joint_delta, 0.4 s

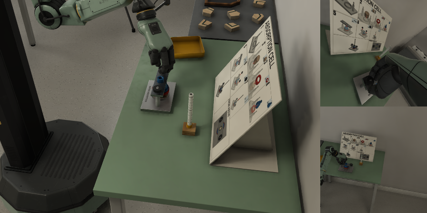R joints 2 6 110 -28 -91 45, 569 -102 98, 0 0 -100, 60 -80 0, 23, tips 18 34 148, 32 78 150, 8 74 148, -14 52 67. Torso joints 721. Camera 762 -1165 851, -14 74 -66, 98 18 -1

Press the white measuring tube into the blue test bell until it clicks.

R511524538508454456513t502494500i499506500m500510501r500497511
